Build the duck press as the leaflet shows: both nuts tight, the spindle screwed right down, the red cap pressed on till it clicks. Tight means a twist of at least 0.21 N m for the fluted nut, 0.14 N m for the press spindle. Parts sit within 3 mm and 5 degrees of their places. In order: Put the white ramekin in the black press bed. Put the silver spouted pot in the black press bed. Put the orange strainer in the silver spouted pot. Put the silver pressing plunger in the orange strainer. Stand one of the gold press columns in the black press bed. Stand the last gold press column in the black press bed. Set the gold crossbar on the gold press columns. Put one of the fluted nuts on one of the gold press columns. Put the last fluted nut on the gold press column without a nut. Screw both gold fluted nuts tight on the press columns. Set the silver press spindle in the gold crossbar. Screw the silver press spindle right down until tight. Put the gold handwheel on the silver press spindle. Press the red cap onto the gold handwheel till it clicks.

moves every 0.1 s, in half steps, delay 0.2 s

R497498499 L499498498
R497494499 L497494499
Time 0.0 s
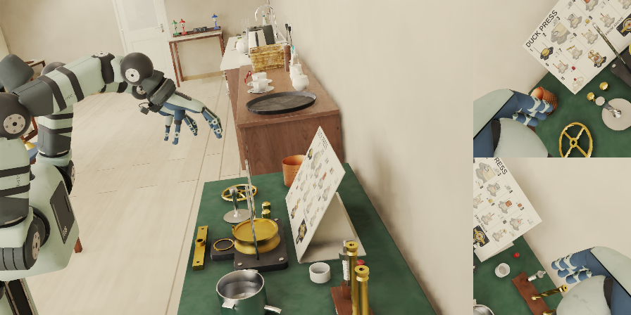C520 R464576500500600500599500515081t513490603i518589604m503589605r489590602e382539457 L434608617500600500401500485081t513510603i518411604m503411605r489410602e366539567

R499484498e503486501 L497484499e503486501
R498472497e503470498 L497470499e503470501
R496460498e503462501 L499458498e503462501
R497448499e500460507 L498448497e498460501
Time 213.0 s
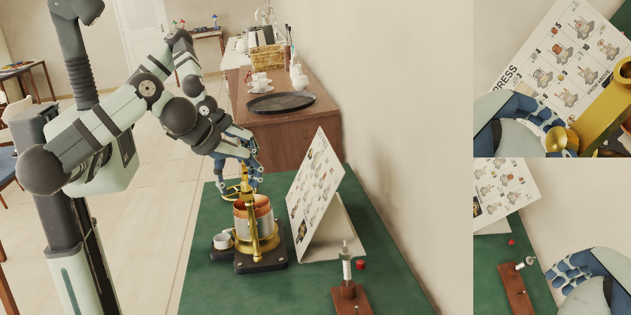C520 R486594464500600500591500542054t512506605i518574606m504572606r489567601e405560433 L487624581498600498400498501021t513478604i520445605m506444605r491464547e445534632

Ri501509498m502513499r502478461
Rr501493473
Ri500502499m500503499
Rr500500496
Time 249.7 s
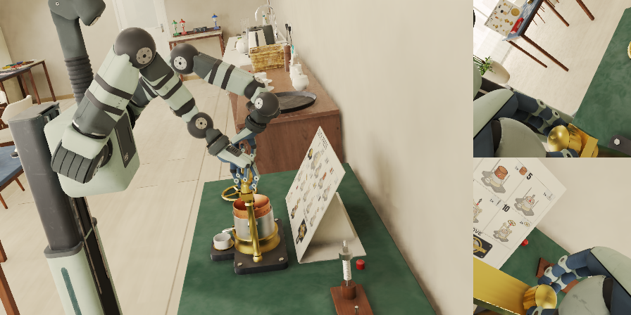C520 R487624532501600500593499463021t513522604i521554605m505556605r491536547e437522509 L487624581499600500594501465021t513479604i520445606m504445605r492464547e452542591

R495500493500492500500t500499500m500501500 L496500498500492500500m500499500
R497500495500484500500 L498500497500484500500
R496502498499458503500t499500500i500500499m499501500 L498500497500458500500t500500499i500499500m500499500
R496502498499428503500t499499500i500501500m500502500e503508401 L497500499500426500500t500501500i500498500m500498500
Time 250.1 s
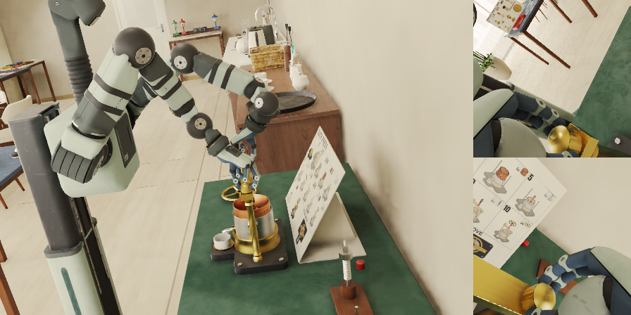C520 R486624531501600500595499468025t514519605i521556605m506557605r491536547e437522507 L487624581500600500596500471025t513481605i520443606m504444605r492464547e453542593

R497502499500412500500t499496500i500505500m500506500r500499501e493508391 L498500501500410500500t500505500i500494500m500494500r500501501
R497500499500406500500t500493500i499510500m500508500r500499504e482506406 L498498501500404500500t500508500i499491499m500491500r500501504
R496496501500402500500i498510500m500507500r500498505 L497496502500402500500m501491500r500502505
R497496502502402499500i499505500r500498506 L497496502500402500500t500503500r500502505
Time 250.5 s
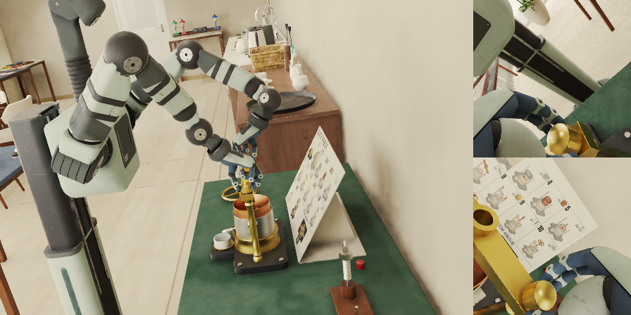C520 R486625531499600500596501529034t513516605i521562605m505563605r491535548e435523487 L487625581500600500594500534035t513485604i520437606m504439605r492465548e454541611

R500498500502402499500r500499504 L497498499500402500500r500501504
R500498500500400500500i500499500r500500503 L497500499500400500500r500500503
R498498501500400500500 L498498501499398498500r500500502e459478571
R498498501500402500500 L499498503499400498500
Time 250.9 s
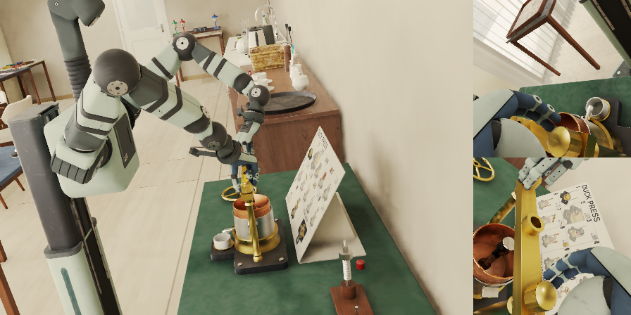C520 R486624531500600500541500591042t513512605i520567605m505567605r491534555e436531471 L487624581500600500534500594043t513489604i519433605m505433606r492466554e448536629

R498498501500402500500 L498498501500400500500r500500501
R498498501500402500500 L498498501502400499500
R497500499500402500500 L500498500502400499500
R496500498501402502500 L499498498499400498500
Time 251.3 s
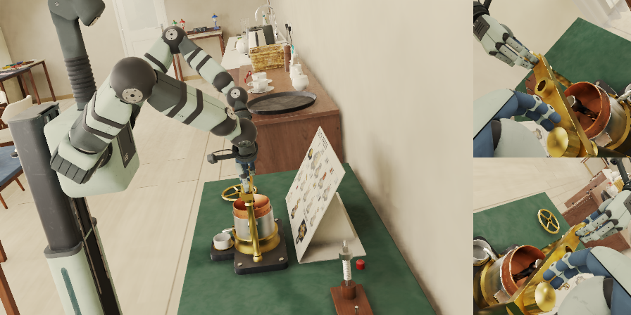C520 R487624531501600500476500597042t513512605i520567605m505567605r491534555e444535477 L487624581500600501467499595043t513489604i519433605m505433606r492466555e438530638

R496500498501402502500 L497498499499398498500
R497500499500406500500 L498498501500402500500e498468426
R497500499499408498500 L499498498500404500500e514488428
R497500499499408498500 L499500498502404499500e528504428
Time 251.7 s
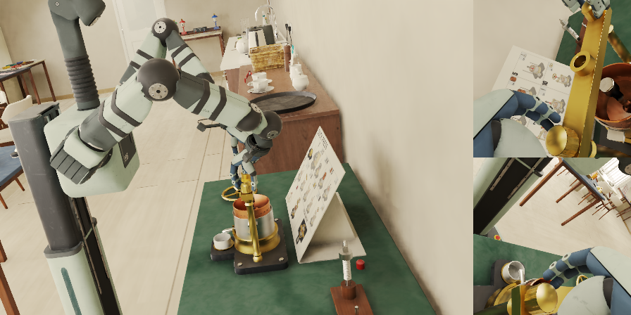C520 R487624531500600501412500548042t513512605i520567605m505567605r491534555e452539494 L487624581499600500407499538043t513489604i519433605m505433606r492466556e435523629

R496498501498406501500 L499498498501418497500e523506421
R496498501498404501500 L499498498499456498500
R496498501500418500500 L496498498500486500500
R498496504500458500500
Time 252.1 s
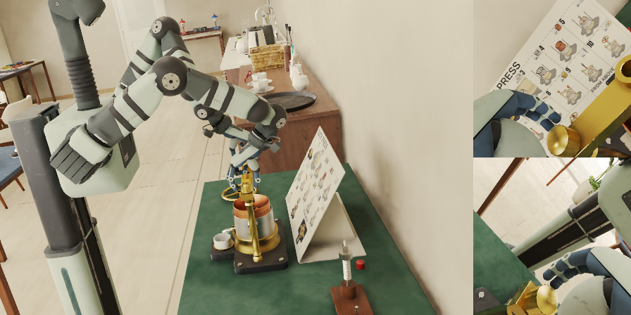C520 R486624530500600500401500485042t513512605i520567605m505567605r491534555e453541516 L487624581500600500400500492043t513489604i519433605m505433606r492466556e438523615

L497500499
R498502497500500500500
hold
hold
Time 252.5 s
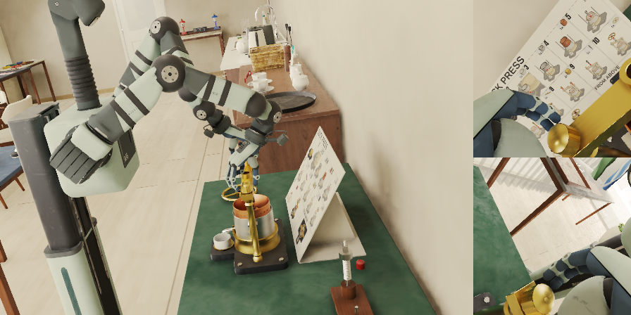C520 R486624531499600500406499466042t513512605i520567605m505567605r491534555e451541522 L487624581500600500400500491043t513489604i519433605m505433606r492466556e438523614

R497498499t500501500i500499500m500499500 Lt500499500i501501500m500501500
Rt500505500i500496500m500495500 Lt500495500i501504500m500505500
Ri500495500 Li500505500
Rt500505500i500495500m500495500 Lt500495500i500505500m500506500
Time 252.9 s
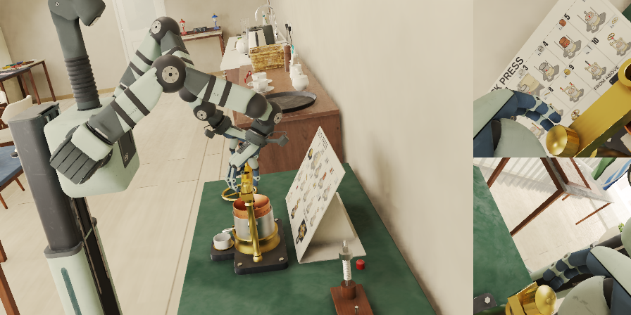C520 R486624531499600500406499467039t513513605i520565605m505565605r491534555e451541522 L487624581500600500400500491040t513487604i520434605m505434606r492466556e438523614

Rt500505500i500495500m500495500 Lt500496500i500505500m500506500
Rt500504500i500496500m500495500 Lt500496500i500504500m500506500
Rt500505500i500496500m500494500 Lt500496500i500504500m500506500
Rt499500500i500495500m500494500 Lt500496500i500504500m500501499
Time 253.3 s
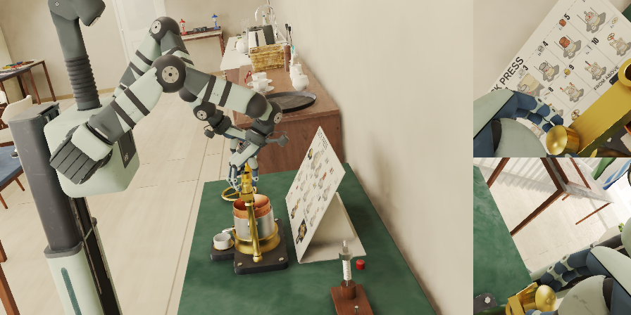C520 R486624531499600500406499467026t513519605i520559605m505558606r491534555e451541522 L487624581500600500400500491027t513481604i520441605m505442606r492466556e438523614

Rm500499499 Lt500496500i500504500m500500499
Ri500495500m500500499 Lt500499500i499500500m500503499
Ri500495500 Lt500492498i499504499m500508498r500500499
Rt500505499i500499500m500498500 Lt501486496i499507498m499511497r500500497
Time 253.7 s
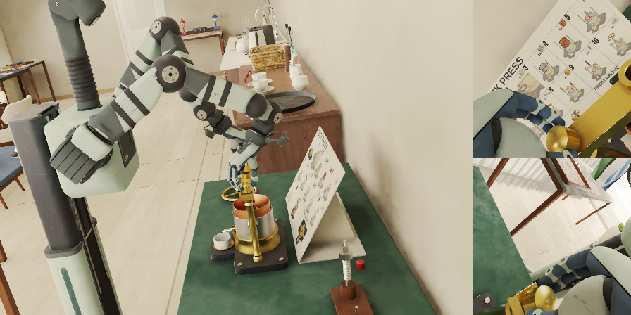C520 R486624531499600500406499467025t513518605i520555605m505557605r491534555e451541522 L487624581500600500400500491024t513479605i520443606m505441606r492466556e438523614

Rt501511498i499497499m500495499r500500499 Lt501486496i499508498
Rt501516496i499495498m500492497r500500497 Lt501487496i499506498
R497498499500502500500t501516496i499493498m500492497 L496498501500502500500m500509497r500500498
R496500501499532498500t501516496i499492498m499491497 L496498501500534500500r500500498
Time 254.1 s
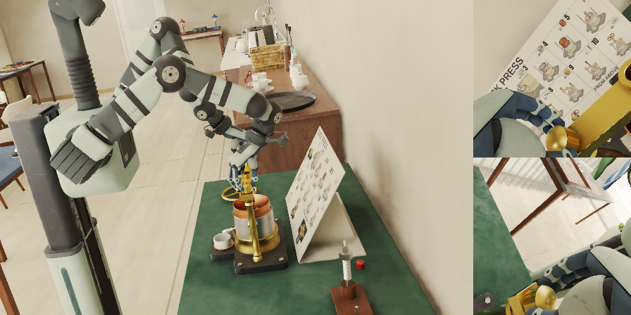C520 R486624531499600500406499467022t513521605i520554605m506556605r491534554e451541522 L487624581500600500400500491021t513477604i520444605m505443606r492466553e438523614

R496500501499572498500r500500498 L496500501500574500500t501486496i499507498m500510496r500500498e486500575
R498500501500592500500r500500498 L498500501500594500500t500483495i499509498m500512496r500500498e478498571
R497500499502596499500r500500498 L497498499500600500500t500482494r500500498
R497500499502596499500t502516495i498492497m500490496r500501498 L497500499500602500500r500499498
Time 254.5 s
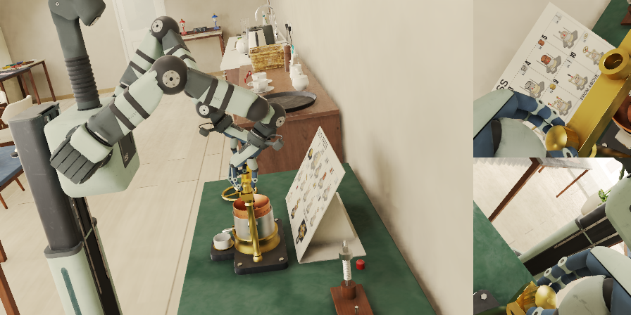C520 R486624531500600500402500521021t513521605i521553606m505556605r491534551e453541508 L487624581500600501411499545021t514477604i520444605m505443605r492466550e435522626

R500500500500598500500t502518495i498491497m500489496r500501498 L498500501498602501500t500485495i499506498m500510496r500499498
R500500500500600500500t502521494m500488496r500501498 L499500498498604501500t499488497i499505499m500508497
R499500498502600499500t502521493i498489496r500501498 L499500498500604500500t499486496m500509497r500499499
R501500497502600499500 L499500498499604498500t500483494i499506498m500510496r500499499
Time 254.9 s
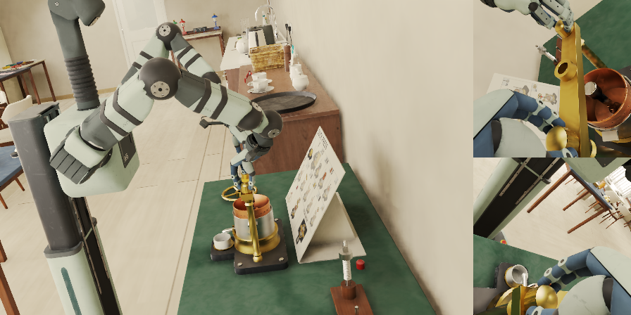C520 R486624531500600500436500577020t513522605i520553605m505556605r491535549e450538488 L486624581500600500460500592021t513478604i519445605m505444605r492465548e438530639

R501500497500600500500t501518495i498491497m500489496r500501499 L499500498500604500500t500480494i499507498
R501500497500602500500t501519494i498490496m499488495 L499500498500606500500
R501500497499600498500t501521493i498489496 L501500497500606500500m500510496
R502500496499600498500 L499500496500604500500
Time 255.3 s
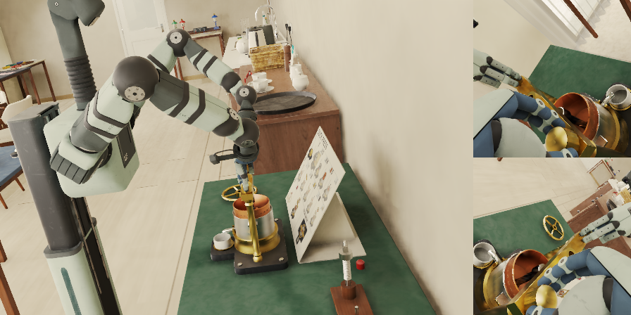C520 R486624531500600500508500600020t513522604i520554605m505556606r491536547e440533474 L486624582500600500538500593021t514478604i519445605m505444605r492464547e447536631

R501500494500602500500 L498500497502604499500
R501500494500600500500e488470535 L498500497502604499500
R500500493497600499500e499466566 L497500495502604499500
R498500494497600499500e512476574 L497500495502602499500t498481494
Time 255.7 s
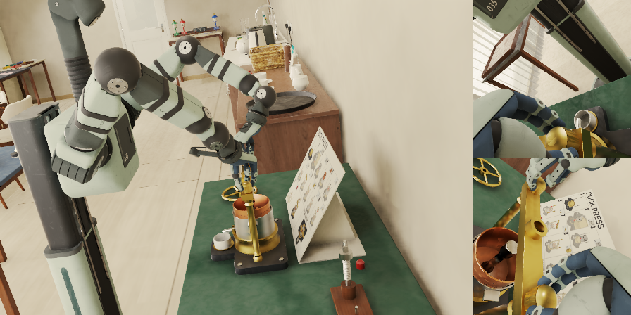C520 R486624532499600501575500567020t514522604i520554605m505556605r491536547e435527475 L487624582500600499593500538021t514478604i519445605m505444605r492464547e454541613

R498500494497594499500e526494577 L497500495502596499500
R497500492497594499500 L495498493503576501500
R497500492497598499500 L495498493503538501500
R497500495497582499500e510504600 L495498496500510500500
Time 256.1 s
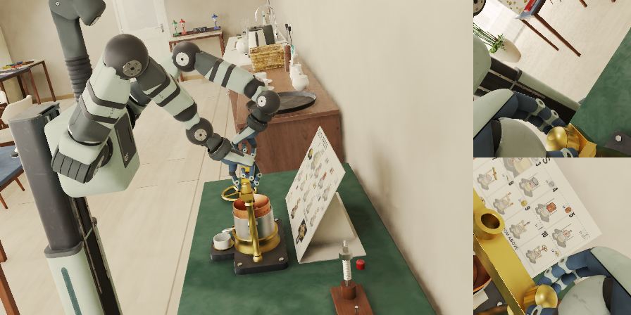C520 R486624532500600501600500499020t514522604i520554605m505556605r491536547e438523495 L487624582499600500595500469021t514478604i519445605m505444605r492464547e452542592

R495500493497544499500t498520493
Rt498518495i498490497m500489496
Rt498515496i498491498m501491497
Rt498518495i498491497m501490496
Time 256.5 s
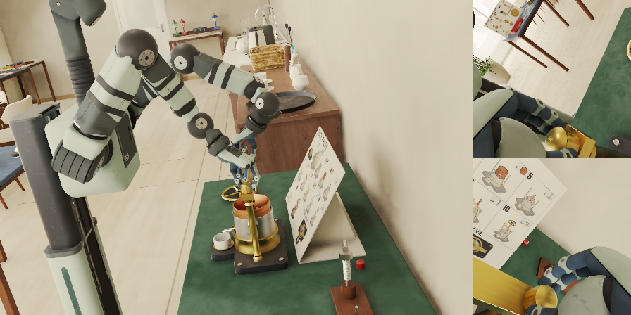C520 R487624532501600500593500462020t514522604i520554605m504556605r491536547e438523507 L487624582499600500593501464021t513478604i519445605m505444605r492464547e452542591

Rt499510497i499495498m500494498 Lt498489497i500504499m500506498
R494500495498498501500t500501500i500499500m499499500 L495498493501498497500t500499500i500501500m500501500
R494500495498494501500t500500499i500501500m499500500 L495500493501494497500t500501500i500499500m500499500
R494500495500488500500t499500500m499501500 L494500495502486499500
R497500495501468502500t499500500i500500499 L497500495500466500500t499500500i499499500m500499500
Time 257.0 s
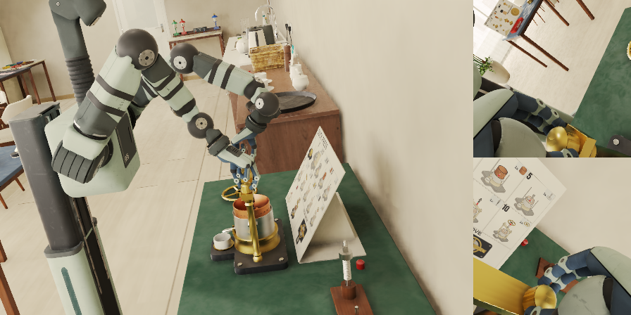C520 R487624532501600500593499464023t515520605i521555606m505557606r491536547e438523507 L487624582500600500594500466023t514480605i520444605m505443606r492464547e452542591

R498502497499436503500t499499500i500500499m500501499 L498500497500436500500t499500500i499499500
R496502498498412501500t500496500i500503500m500504500e493506394 L496500498500412500500t499503500i499496500m500496500
R497502499500404500500t499493500i499509500m500508500r500499504e480502407 L497500499500404500500t500507500i500491500m500492500r500501504
R497500499500400500500t499493500i499512500m500508500e479504423 L498498501500400500500t500509500m500492500
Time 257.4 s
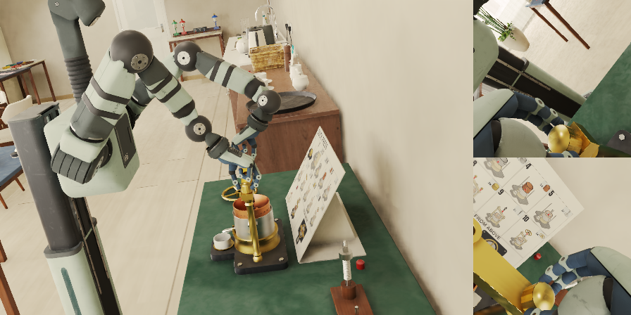C520 R486624531500600500600500506028t514518605i521558605m505558605r491536547e437523492 L487625581500600500600500509028t513482605i519442605m505441606r492464547e454542604

R497496502500398500500i499508500m501506500r500499504 L497496502500402500500t500506500i501495500r500501505
R497496502502398499500t499498500i500502500r500499504 L497496502499402498500t500502500r500501504
R500498500502398499500r500499504 L498498501502400499500r500501504
R500498500500400500500 L499498498500402500500t500499500
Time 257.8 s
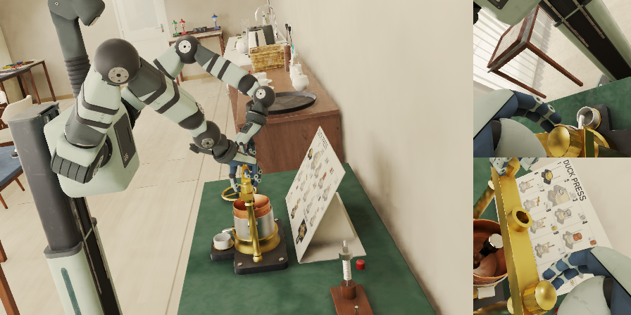C520 R486624531500600500568500573043t513512605i520568605m505567605r491535552e435527475 L487624581500600500565500576043t513489605i520434605m505434606r492466553e450538624

R498498501500402500500r500499502 L498500501499402498500
R498500501500402500500t500501500 L497500502499402498500
R497500499500402500500 L498498501500402500500
R496500501501402502500 L500496500500402500500e471480518
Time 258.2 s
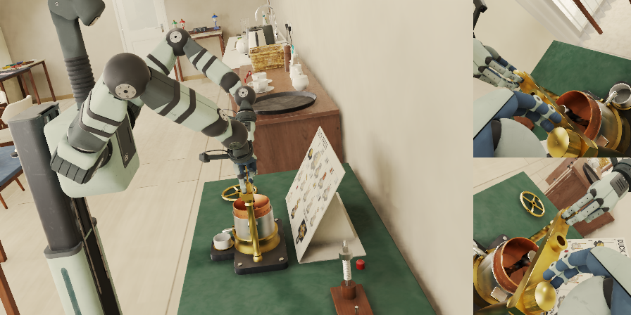C520 R487624531500600500489500599043t513512605i520567605m505567605r491533555e441533476 L486625581500600500484500599042t513488605i520434605m505433606r492466555e441532637

R497500499501402502500 L499498498500402500500
R497500499500402500500 L497498499502402499500
R496500498500406500500 L497498499501406497500
R496498498500406500500 L499500498501404497500e504476425
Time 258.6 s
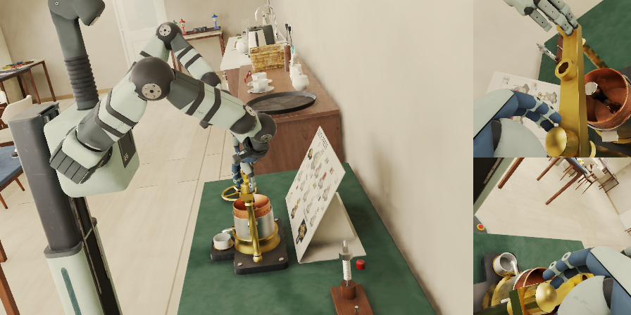C520 R487624531500600500430500572043t513512605i520567605m505567605r491533555e450538490 L486625581499600501427499569042t513488605i520434605m505433606r492466555e436526636

R496498498500406500500 L499500498500404500500e522498429
R497500499498404501500 L499498498500402500500e528504413
R498500501499404498500 L499498498500402500500
R498498501500416500500 L499498498500402500500
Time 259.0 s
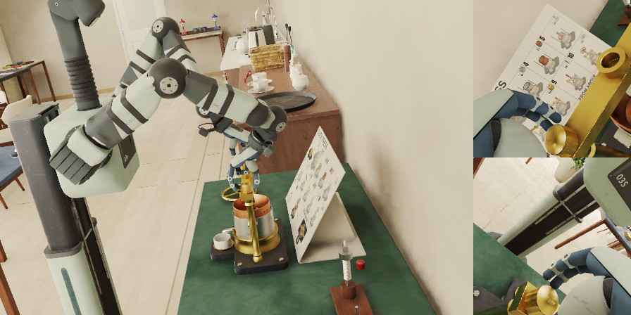C520 R486624531500600500400500505043t513512605i520567605m505567605r491533555e454541509 L487625581499600500400499501042t513488605i520434605m505433606r492466555e438523619

R497496499500452500500 L496498498502398499500
R496498498 L495500496502412499500
L497500495500450500500
L499500498500484500500
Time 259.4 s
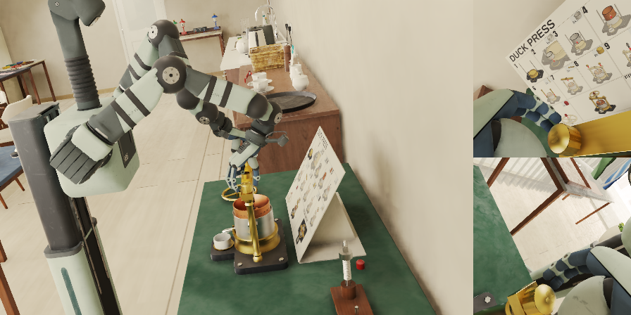C520 R486624531500600500406500466043t513512605i520567605m505567605r491533555e451541522 L486624581500600500424500435042t513488605i520434605m505433606r492466555e440525596

hold
hold
hold
Ri500499500m500499500 Lt500499500i500501500m500501500
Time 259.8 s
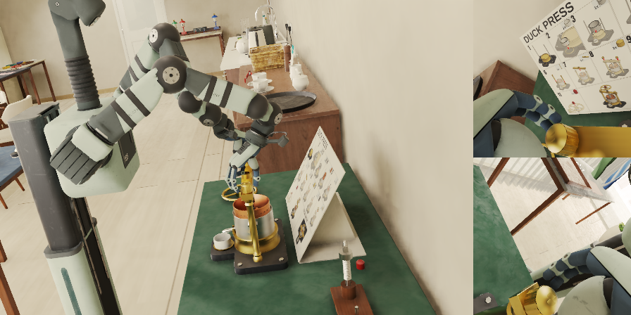C520 R486624531500600500406500467043t513512605i520567605m505567605r491533555e451541522 L486625581500600500429500430042t513488605i520434605m505433606r492466555e440526594

Rt500504500i500496500m500495500 Lt500496500i500504500m500505500
Rt500505500i500495500 Lt500495500i500505500m500506500
Rt500505500i500495500m500495500 Lt500495500i500505500m501506500
Rt500505500i500495500m500495500 Lt500495500i500505500m501506500
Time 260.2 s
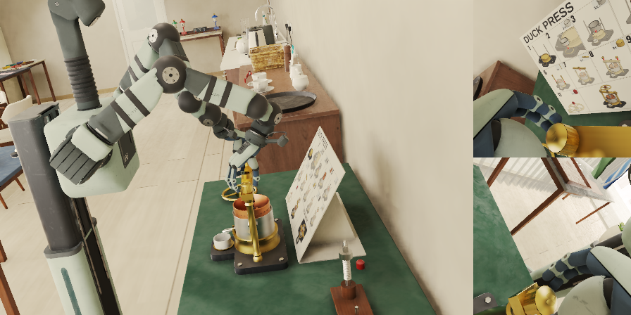C520 R486624531500600500406500467035t513515605i520563605m505562605r491533555e451541521 L486624581500600500429500430034t513485605i520438605m505438606r492466555e440526595

Rt500505500i500495500m500495500 Lt500495500i500505500m500506500
Rt500505500i500495500m500495500 Lt500495500i500503500m500500499
Rt500505500i500494500m500494500 Lt499495500i500499500
Rt500500499i500494500m500499500 Lt499495500i500499500m500499499
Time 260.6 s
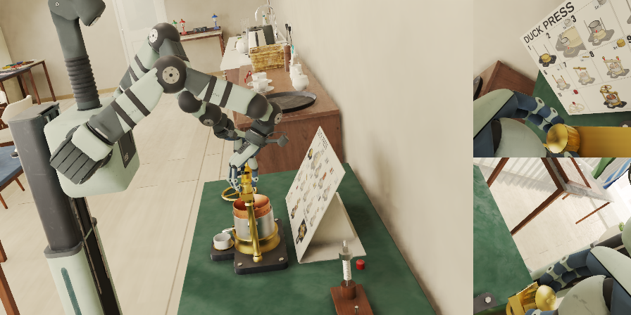C520 R486624531500600500406500467026t513520605i520558605m505557606r491533555e451541521 L487624581500600500429500430026t513480605i520441606m505441606r492466555e440526595

Ri500494500 Lt500498499i500503499m500502499
Rt500506499i499498500m500497499 Lt502484495i499512497m500510497r500500499
Rt502524493i498492496m499488495r500501498 Lt503473489i498518495m499516494r500500497
Rt504535486i497486494m499483492r500500497 Lt504471487i497518494m499516494
R497500499500522500500i498485494m499483492 L499498498500524500500t504468485i497519494m499516494e503496522
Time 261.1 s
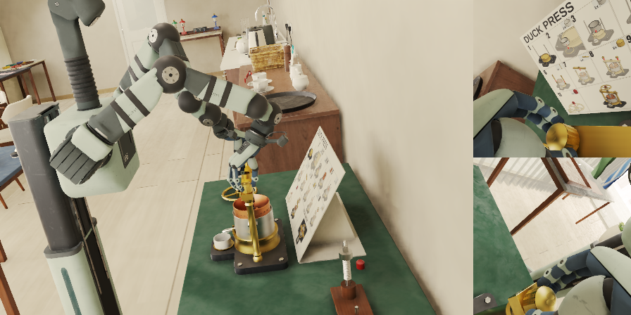C520 R486624531500600500406500467022t513520605i520554606m505556606r491533555e451541521 L486625581500600500429500430022t513476604i520441605m505442605r492466554e440526595

R497500499500554500500t503534485i498484494m499482492r500500498 L499498498500554500500t505465482i497521493m500517493r500500498
R497498499500572500500t503536483i497483493m499481491r500500498 L499498498500572500500t505464480i498522492m500518492r500500498
R498498501500574500500t503536482i497483493m500480491r500500498 L499498498500576500500t506462478i498523491m500519491r500500498
R499498503500576500500t503537481i497482492m502480490r500500498 L499498498497576499500t506461477r500500498
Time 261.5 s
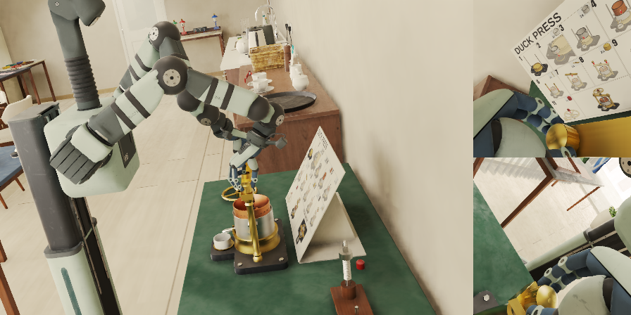C520 R486624531500600500400500493019t514523604i520553605m503556605r491534552e454541511 L486625581500600501413500452020t512475604i520442605m504443605r492466551e439524603

R499498503500574500500t504539479i497480491m503479489r500501498 L502498499497574499500i495523491r500499498
R499498503502552499500t504540477i497479490m503477488r500501498 L502496499500552500500m502520490r500499498
Rt503540477i499478490r500501498 L502496499500522500500
R504498502501504497500i503477490m499478489r500501498 Lt508463478m504519490r500499499
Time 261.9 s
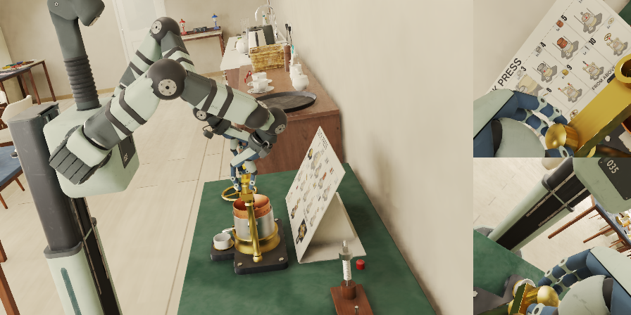C520 R486624531499600500412499547019t515523604i515554605m505556605r491534550e453540497 L486625581500600500400500505018t511474604i521444605m501444605r492466549e438524621

Rt500540478 Lt507464480i498522491m504518491r500499499
R503498501500500500500 Lt507462477i498523490m503519490
R502500499500528500500 L499498498498528501500i496522491r500499499e494500526
R502500499499568498500t501540477i497479490m495476487r500501499 L501500497498568501500e482496548
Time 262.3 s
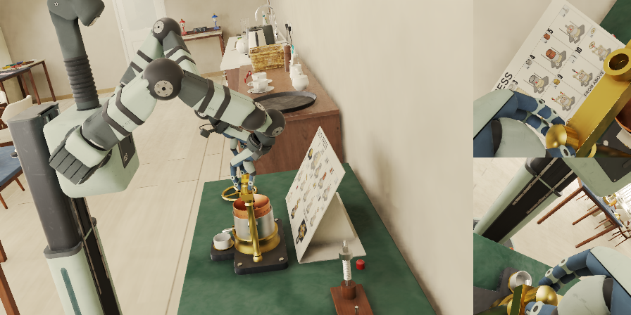C520 R486624531500600500414499552019t516523604i520553605m508556606r491535547e453540496 L486625581500600501401500510018t513475604i522444605m502444605r492464547e438524622

R501500502499590498500 L502498499500590500500m504519490e485510563
R504500502501598497500e462482424 L502498499500600500500
R504498502501600497500t507540478i497481492 L502498496498602501500
R506498501499600498500 L499500496498602501500
